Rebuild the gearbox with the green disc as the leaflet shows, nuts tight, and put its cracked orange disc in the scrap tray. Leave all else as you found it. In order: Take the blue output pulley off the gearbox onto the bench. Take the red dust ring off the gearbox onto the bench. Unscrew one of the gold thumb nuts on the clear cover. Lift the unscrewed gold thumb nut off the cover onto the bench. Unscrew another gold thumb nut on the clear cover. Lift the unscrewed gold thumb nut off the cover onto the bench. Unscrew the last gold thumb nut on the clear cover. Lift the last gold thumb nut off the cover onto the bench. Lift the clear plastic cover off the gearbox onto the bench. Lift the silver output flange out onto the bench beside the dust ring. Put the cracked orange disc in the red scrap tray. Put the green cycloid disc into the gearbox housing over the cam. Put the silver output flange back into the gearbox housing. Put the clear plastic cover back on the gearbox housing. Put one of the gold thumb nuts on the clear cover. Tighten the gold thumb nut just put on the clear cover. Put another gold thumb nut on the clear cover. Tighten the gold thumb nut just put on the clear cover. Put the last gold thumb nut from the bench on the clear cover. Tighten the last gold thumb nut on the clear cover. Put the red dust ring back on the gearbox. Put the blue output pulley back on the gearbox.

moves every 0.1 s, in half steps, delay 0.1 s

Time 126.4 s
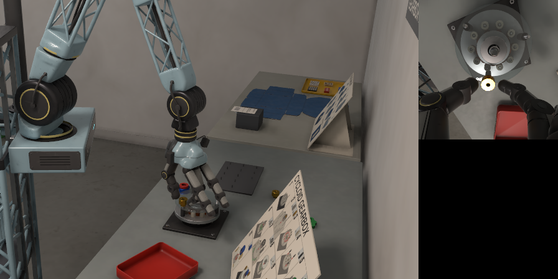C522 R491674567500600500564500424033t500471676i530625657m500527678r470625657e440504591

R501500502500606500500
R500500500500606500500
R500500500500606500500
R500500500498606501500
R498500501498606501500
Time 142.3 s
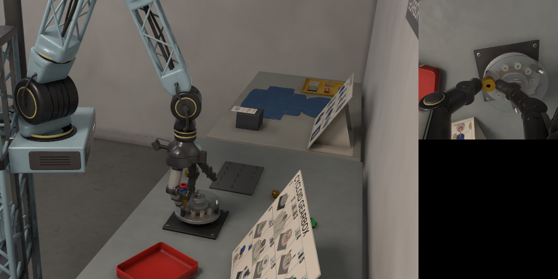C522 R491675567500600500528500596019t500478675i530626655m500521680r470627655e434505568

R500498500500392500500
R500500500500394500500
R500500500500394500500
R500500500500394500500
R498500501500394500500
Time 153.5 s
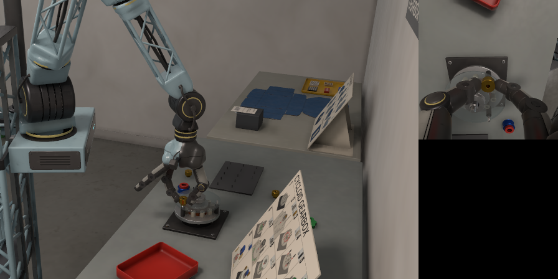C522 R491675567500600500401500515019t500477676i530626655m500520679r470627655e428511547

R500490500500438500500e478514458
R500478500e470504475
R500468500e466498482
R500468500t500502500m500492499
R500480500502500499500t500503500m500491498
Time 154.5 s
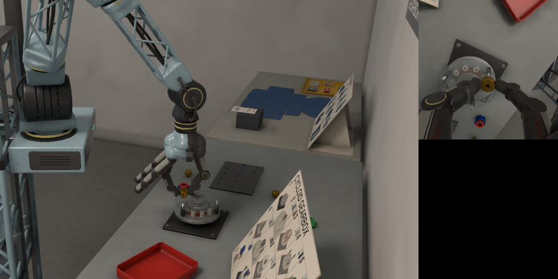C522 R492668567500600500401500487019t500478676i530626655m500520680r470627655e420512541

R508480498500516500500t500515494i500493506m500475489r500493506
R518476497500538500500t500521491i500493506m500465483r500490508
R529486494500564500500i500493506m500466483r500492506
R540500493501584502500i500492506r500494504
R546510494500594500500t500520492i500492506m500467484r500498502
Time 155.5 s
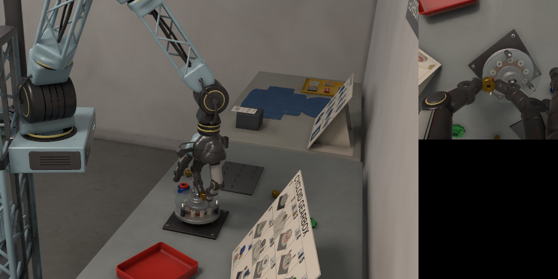C522 R510669564500600500467500594017t500479676i530605672m500519679r470608670e436511554

R552516492500598500500
R558520490500596500500i500495502r500499500
R563520489498596501500i500495502
R572522489498598501500i500495502r500498501
R579526486500598500500i500496502r500495503e565534519
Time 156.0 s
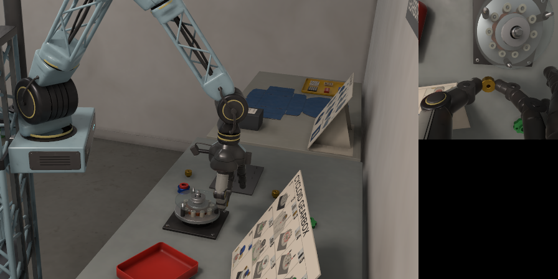C522 R524674562499600500542500591017t500479676i530597675m500519679r470607671e450516561

R587530484499596498500r500494503e571540518
R595532482498596499500e577546522
R598532486498588499500r500497502e578550526
R594532487499576498500r500496502e571552524
R577526485499560498500
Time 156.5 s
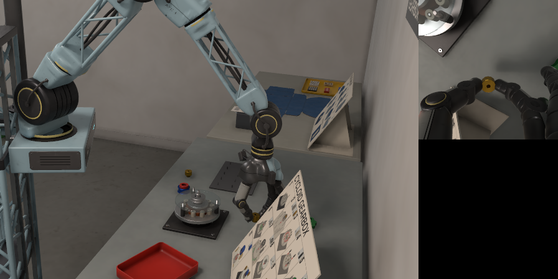C522 R547682558499600500594500533017t500479676i530595676m500519679r470600674e469528566

R555518489499542498500m500466483r500499500
R532510495499524498500r500499500
R514504498r500498501
hold
hold
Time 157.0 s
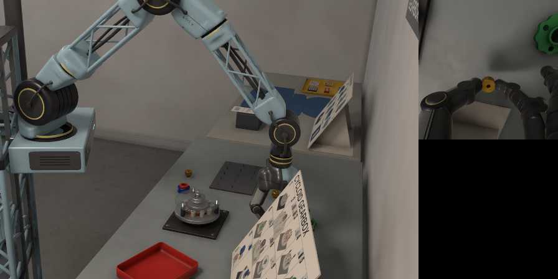C522 R555685557500600500599500513017t500479676i530595676m500519679r470596676e475533568

R498498501
hold
hold
R498512501
R498526501
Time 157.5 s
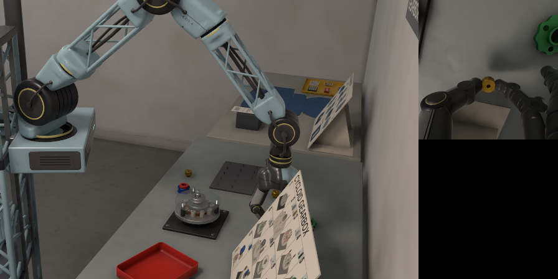C522 R555685557500600500599500513017t500479676i530595676m500519679r470596676e475533568

R498536501
R500534500500502500500
R498528501
R498522501
R500512500
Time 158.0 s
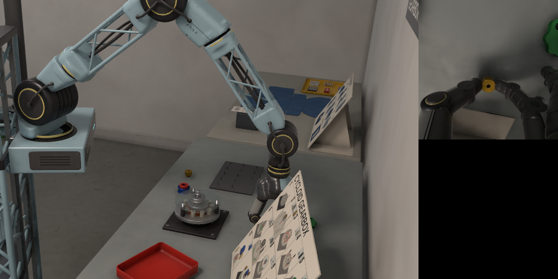C522 R555693557500600500599500513017t500479676i530595676m500519679r470596676e479537567

hold
hold
hold
Rt500510497m500482493
Rt500499500m500499500
Rm500501500
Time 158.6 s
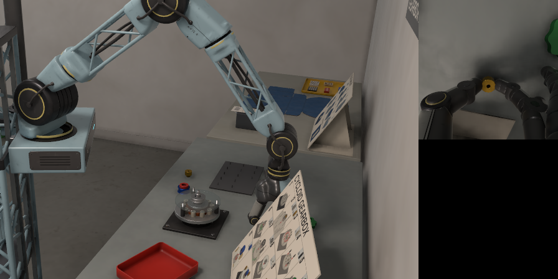C522 R555694557500600500599500512018t500478676i530595676m500519679r470596676e479537567

hold
Rt500500499
Rt500499500m500500499
Rt500495499i500502499m500504499r500502499
Rt500491500i500515492m500509499r500515491
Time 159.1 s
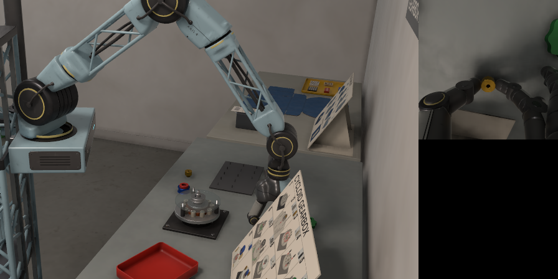C522 R555694557500600500599500512023t500475676i530595676m500522679r470596676e479537567

Ri500517491m500507499r500520488
Rt500497500i500520488m500503499r500522486
Rt500501500i500515489r500515489
Ri500511491m500499500r500509492
Rr500504496
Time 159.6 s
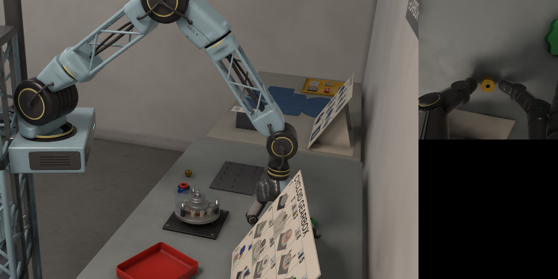C522 R555694557500600500599500512035t500470676i530618663m500528678r470619662e479537567

hold
Rr500505496
hold
Rr500505496
Rr500504496
Rr500502498
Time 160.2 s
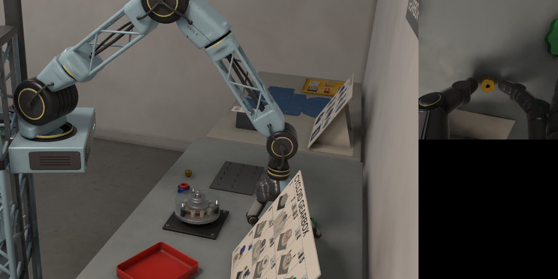C522 R555694557500600500599500512033t500471676i530618663m500527678r470623659e479537567

hold
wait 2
Rt500497501m500503501
Rt500482506m500518505
Rt500459506m500540505
Rt500445500m500553500
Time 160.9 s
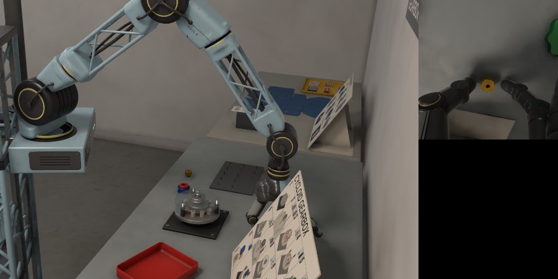C522 R555694557500600500599500512066t500456681i530618663m500545683r470624657e479537567

Rt500455496m500545495
R500502500m500528494
Rt500485495
hold
hold
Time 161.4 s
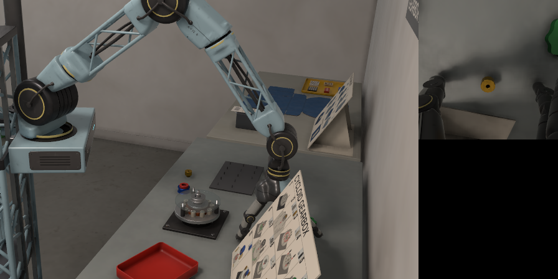C522 R555694557500600500599500512152t500410677i530618663m500590678r470624657e479537567

R500480500t500501499i500507494m500497500
R498458501t500505500m500493500
R488442503500498500500t500508500m500490500
R477442508t500510499m500490499
R462448514500496500500t500510499m500490499
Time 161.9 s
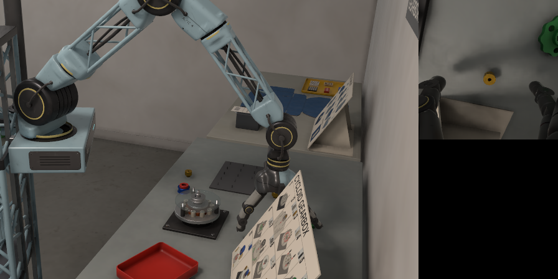C522 R552683558500600500599500513136t500419676i530625657m500578678r470624657e474531568

R450456522t500508499m500490499
R438466525500496500500t500507500m500490500
R437472526501496502500t500506500m500489500
R434476524501494502500t500507500m500489501
R434476524t500507499m500488500
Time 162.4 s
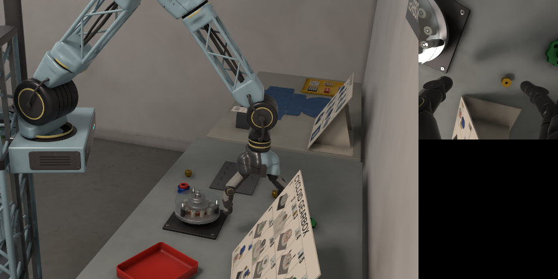C522 R537675564501600500598499518109t500429676i530625657m500562678r470624657e462519572

R433478527501496502500t500508500m500489500
R433478527501496502500t500508500m500488500
R433478527501494502500t500509500m500489498
R433478527501494502500t500509500m500488493
R433480527t500509500m500489488
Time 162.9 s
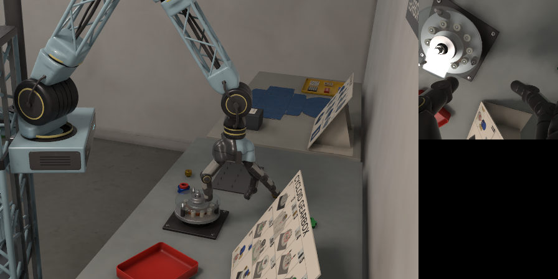C522 R521670570501600500598499521083t500439676i530625657m500545676r470624657e449510577

R433480527501496502500t500509500m500489485
R433482527501496502500t500509500m500496493
R433488527501494502500t500509497m500496494
R444506524t500510492m500497497
R459526517500496500500t500511487
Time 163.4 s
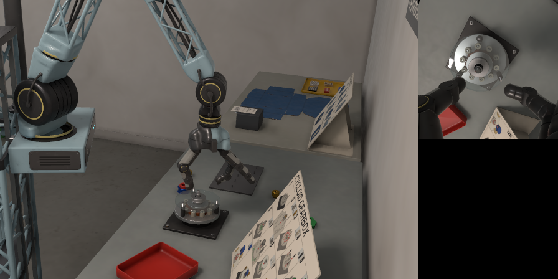C522 R505667576500600500597500525058t500453674i530625657m500534661r470624657e438504582

R477546508t500511484
R490558503t500508492m500498499
R500552500t500502503i500498502m500494498r500497503
R502538499t500497503i500499500m500501500r500500499
R500518500500500500500t500500497m500502501
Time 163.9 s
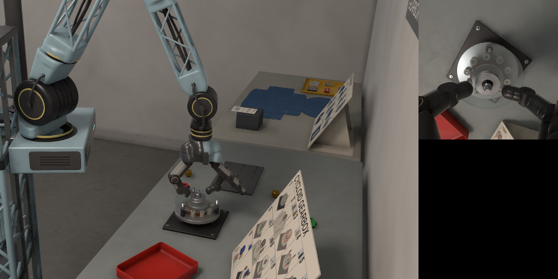C522 R502679578500600500597500526044t500463664i530623658m500530659r470624658e446508580

Rt500502495i500501499m500502500r500501499
R500500500t500502499i500502498m500495498r500501499
Rt500499500i500505496m500501500r500504496
Rt500500499m500499500
Rt500500498m500500502
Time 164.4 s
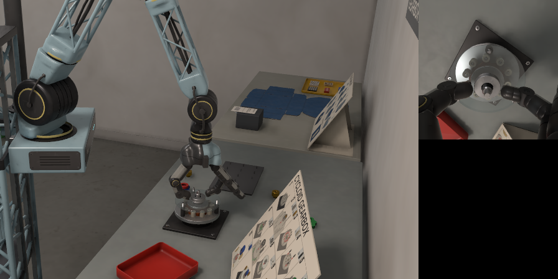C522 R502679578500600500597500526044t500464659i530622659m500531659r470620661e447508580

Rt500504498m500496501
Rm500496500
Rm500495500
Rt500504500m500495500
Rt500505500m500495500
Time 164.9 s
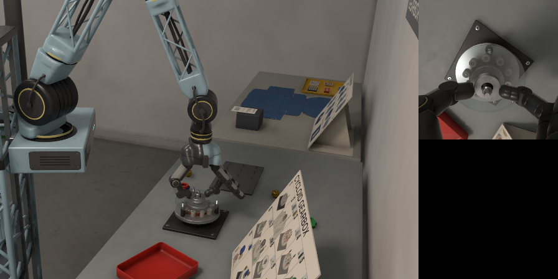C522 R502679578500600500597500526035t500468658i530623659m500526660r470620661e447508580

Rt500502500m500501500
Rt500503498i500501499m500494497r500504497
Rt500506497i500497503m500489495r500499500
Rt500508496i500493506m500485493r500495504
Ri500490508r500492506
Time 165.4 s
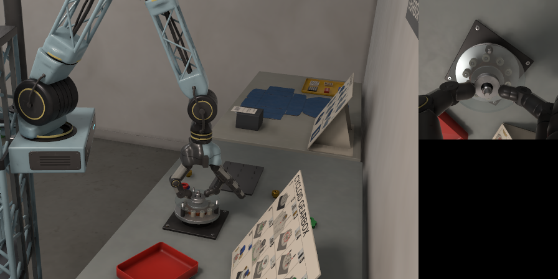C522 R502679578500600500597500526034t500468658i530619662m500526660r470618663e447508580

Rt500509496i500491507m500484493r500492506
Ri500492505r500492506
Ri500495503r500492505
Ri500495503r500492505
Ri500492505r500493504
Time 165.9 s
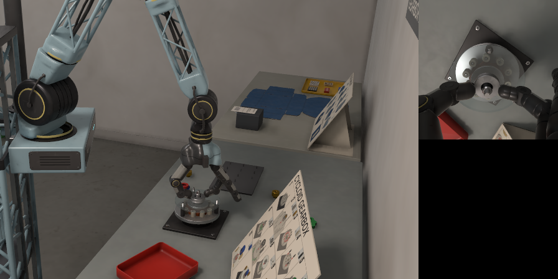C522 R502679578500600500597500526034t500468658i530609669m500526660r470607671e447508580

R500498500r500493504
hold
R500496500
R500492500t500510496i500498501m500485493r500497501
R500482500
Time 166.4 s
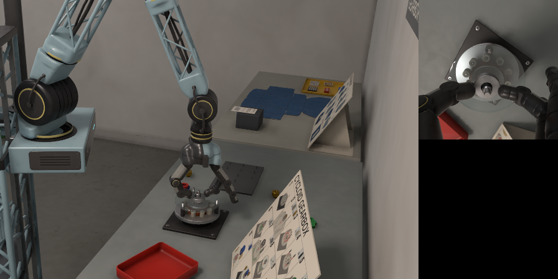C522 R502679578500600500597500526034t500468658i530601674m500525660r470599675e446508580

R500470500r500497501
R500456500i500499500r500496501
R502444501
R519444503500496500500i500498501r500498501
R541454505500490500500i500497501
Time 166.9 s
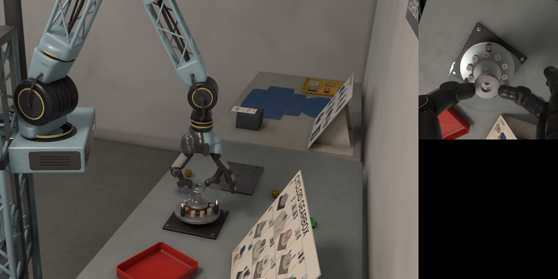C522 R504667578501600500596499528034t500468659i530599675m500525660r470595676e437503583

R573480509501484502500e527514486
R595504513501478502500
R608522514500476500500i500498501
R608528514500476500500
R604534515499476498500
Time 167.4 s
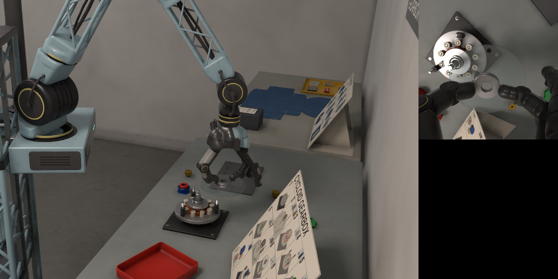C522 R528669581499600500589501545034t500468659i530595676m500525660r470594676e451511579

R599544514499476498500
R584560512499480498500
R565570509499486498500
R536566504501492498500
R515550502
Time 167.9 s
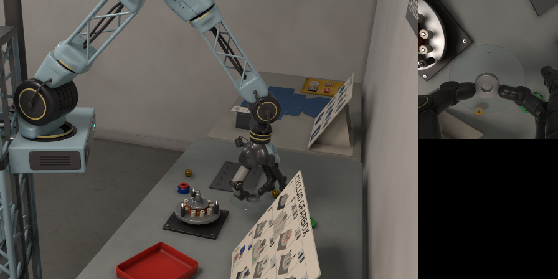C522 R545683584499600500582501557034t500468659i530595676m500525660r470594676e471526576

R502526499
hold
R500500500
hold
hold
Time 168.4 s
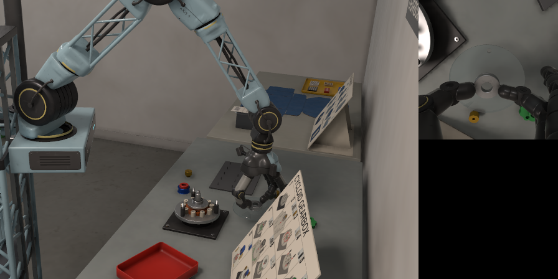C522 R545687584500600500582500557034t500468659i530595676m500525660r470594676e473528576

R500512500
R501524502
R501536502
R501536502
R500530500
R500522500
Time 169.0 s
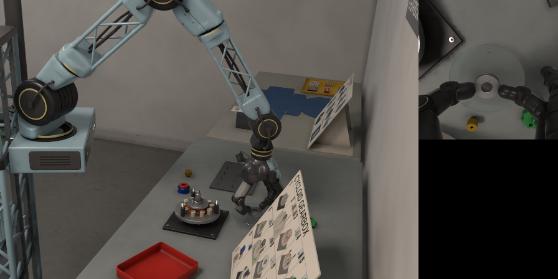C522 R545694584500600500582500557034t500468659i530595676m500525660r470594676e477532576

hold
R498504501
hold
hold
hold
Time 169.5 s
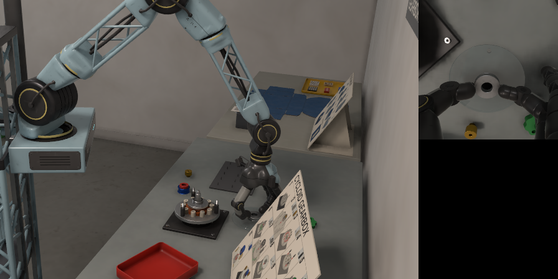C522 R545696584500600500582500557034t500468658i530595676m500526661r470594676e478533576

Rt500505498m500492497
Rt500500499m500499500
Rt500499500m500501500
R500500500
Rt500498500m500502500
Rt500497500i500511494m500505500r500511494
Rt500496500i500517491m500506500r500517491
Rt500498500i500519489r500517490
Ri500516489r500516489
Ri500512491r500514490
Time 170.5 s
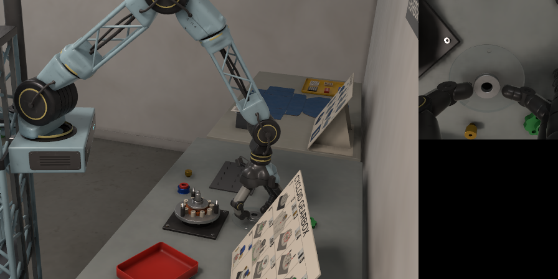C522 R545696584500600500582500557044t500465658i530614666m500532661r470613666e478533576

Ri500510492
Rt500501500r500506495
Ri500503497r500502498
Rr500502498
R500490500r500505496
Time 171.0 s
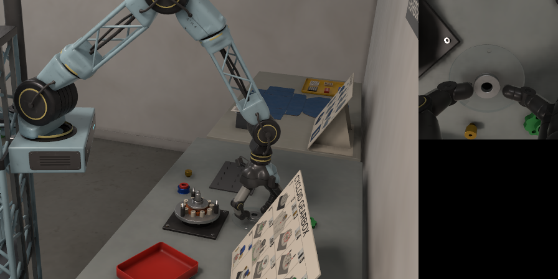C522 R545696584500600500582500557044t500465658i530622660m500532661r470622660e478533576

R500474500i500503497
R493452498r500502498
R482432497500502500500
R463422494500508500500
R436424493500516500500
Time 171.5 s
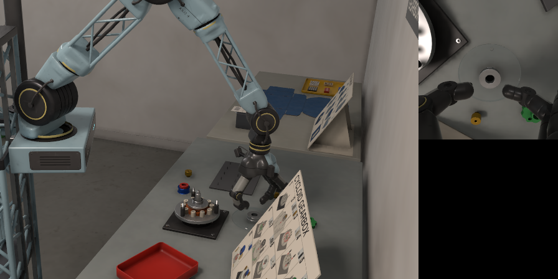C522 R542683583501600500583499555044t500465658i530622660m500532661r470625657e469524576

R410436490500522500500i500504496
R394450486499524502500
R390464485501524502500
R388470483501526502500
R394478484501524502500
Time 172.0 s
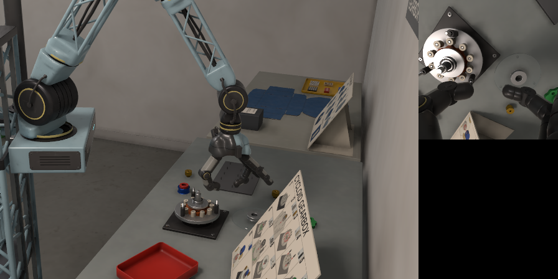C522 R514670579501600500594499535044t500465658i530622660m500532661r470625657e447509580

R403490485501522502500i500505496
R431516492501516502500
R465540495i500503497
R491550498
R502544499
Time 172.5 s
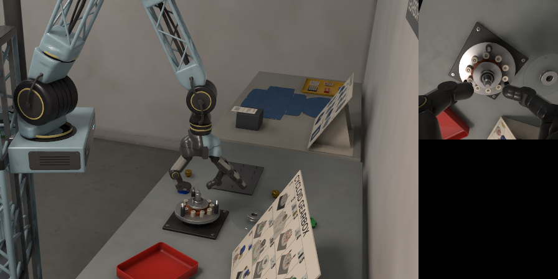C522 R502676578501600500597499526044t500465658i530625656m500532661r470625657e443506581

R500526500
R500510500
hold
hold
hold
Rt500505500m500496500
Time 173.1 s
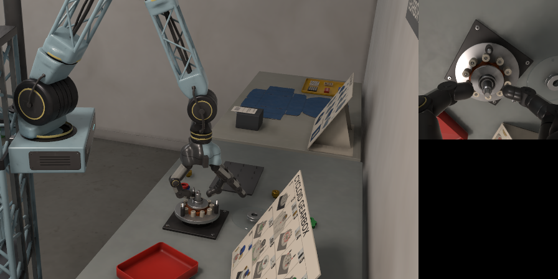C522 R502679578500600500597500526044t500465658i530625656m500532661r470625657e447508580

Rt500507500m500494500
hold
Rm500494500
Rt500503500m500494500
Rm500494500
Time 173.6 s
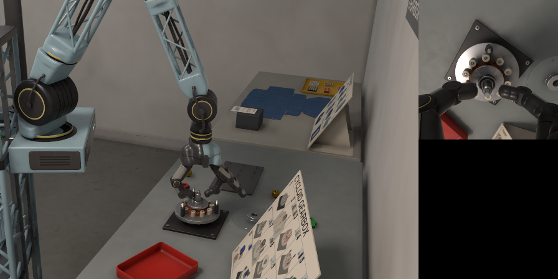C522 R502679578500600500597500526029t500472658i530625656m500524661r470625657e447508580

Rt500503499m500494499
Rt500503499m500494499
Rt500504500m500494500
Rt500504500m500495500
Rt500504500m500495500
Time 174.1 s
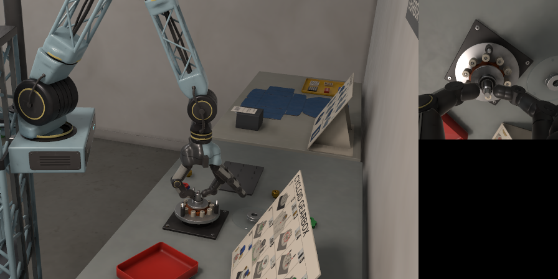C522 R502679578500600500597500526016t500477658i530625656m500516660r470625657e447508580

Rt500504500m500498500
Rt500505500m500500499
Rt500501499i500499501m500497498
Rt500503497i500494505m500491495r500495504
Rt500506496i500493506m500486493r500493506
R500494500t500507496i500493506m500486493r500493506e495498495
R500480500t500508496i500492506r500492506e482492497
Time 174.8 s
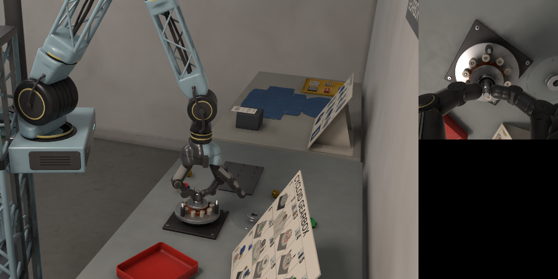C522 R502679578500600500597500526011t500479658i530620661m500513659r470620661e446508580

R500462500i500492506m500487494r500492506
R500448500i500492506r500492506
R503442510500504500500i500492505r500492505
R505448526501508502500i500492505m500487493r500492505
R510466553501514502500i500492505r500492505
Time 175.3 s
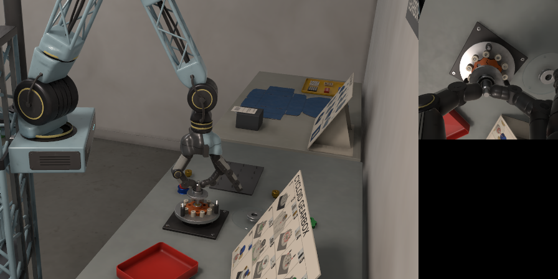C522 R502669579501600500597499524010t500479658i530608669m500513660r470608670e437503583

R518486582501522502500i500492505r500492505
R522504604500530500500
R523514614500532500500
R522530608500530500500
R519552592500524500500
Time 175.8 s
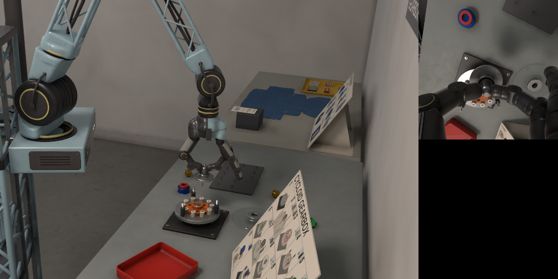C522 R507668601500600500600500502010t500479658i530599675m500513660r470599675e442504595

R514564567502518499500
R506560536502510499500
R501540512
R500518500
hold
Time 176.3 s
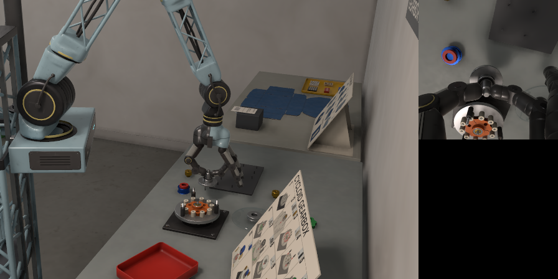C522 R509681613500600500600500491010t500479658i530599675m500513660r470599675e454511600

hold
hold
R502512499
R502526499
R502536499
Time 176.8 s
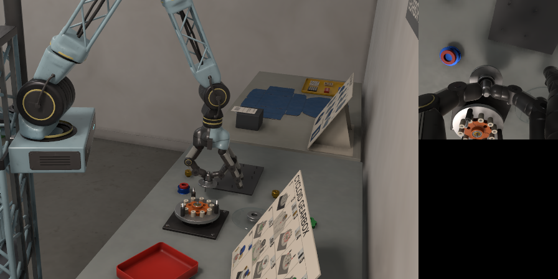C522 R509682613500600500600500492010t500479658i530599675m500513660r470599675e456512600

R501534502
R500530500
R500522500
R500512500
R500502500
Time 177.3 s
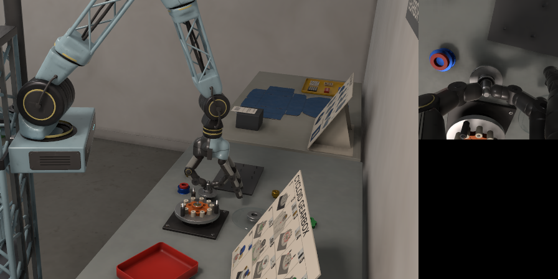C522 R510690613500600500600500491010t500479658i530599675m500513660r470599675e462516602

hold
hold
R500500500t500504498m500493497
Rt500500501m500499500
Rt500499500m500501500
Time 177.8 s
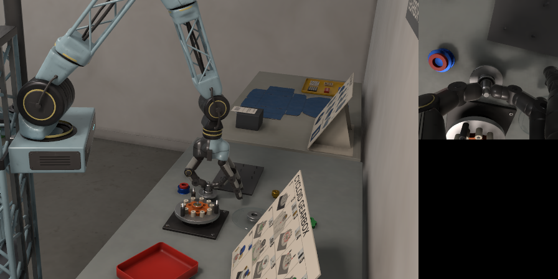C522 R510690613500600500600500492010t500479658i530599675m500513660r470599675e462516602

hold
Rt500499499m500501499
Rt500499499
Rt500495500i500502499m500505500r500502499
Rt500491500i500513492m500512500r500513492
Rt500489501i500515491m500513500r500519488
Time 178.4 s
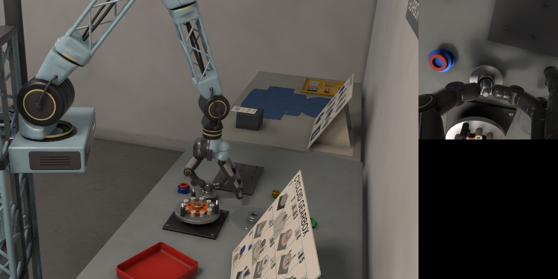C522 R510690613500600500600500492022t500474658i530602673m500519660r470602674e462516602

Rt500493500i500514490r500518488
Rt500498500i500511491r500512491
Rt500502500i500506495r500507494
Ri500507494r500505496
Rr500505496
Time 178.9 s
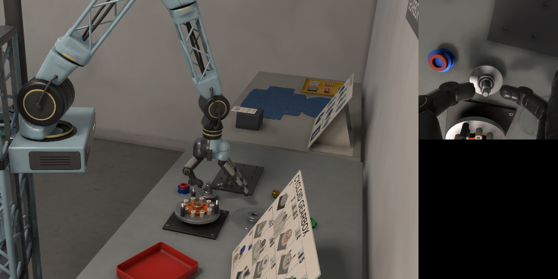C522 R510690613500600500600500492036t500469658i530616665m500528660r470621660e462516602

Ri500505496
hold
Ri500505496r500502498
Ri500505496
R500492500i500505496
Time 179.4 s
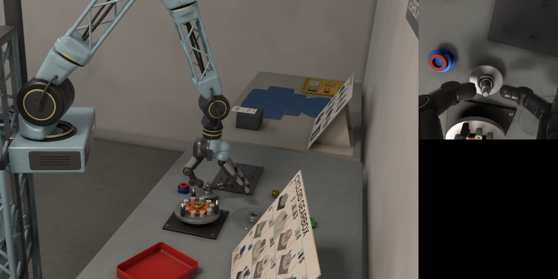C522 R510690613500600500600500492035t500470658i530620661m500528660r470623659e462516602

R500474500i500504496r500503497
R499456498i500503497
R498444494
R493448475500492500500
R487456445500482500500
